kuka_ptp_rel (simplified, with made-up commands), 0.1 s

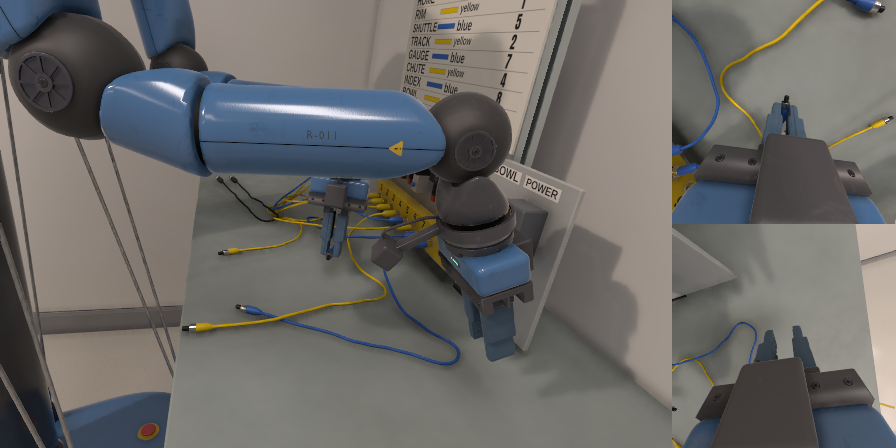R joints 3 18 77 5 -73 -12, 632 -224 104, 38 6 -92, 16 -99 0, 25. L joints -17 9 83 10 -91 -85, 465 53 56, -3 -17 -98, -98 22 0, 10. Torso joints 789. Base. Camera 430 -582 362, 6 92 -38, 99 -1 12

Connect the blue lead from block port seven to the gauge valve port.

L: PTP_REL {A1 0.07, A2 -0.58, A3 2.23, A4 -0.11, A5 -1.27, A6 4.34}
L: GRIP(0.0)
